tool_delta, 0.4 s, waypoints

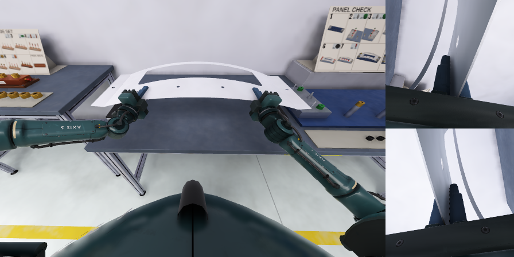R 259 278 484, -6 -11 99, -18 98 9, 3. L -198 278 497, 24 -13 96, -20 -98 -8, 3. Base. Head 0 46. Camera 493, 0 72 70, 100 0 0

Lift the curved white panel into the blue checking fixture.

R499494499505499498498 L499506499495499500497 B500481500
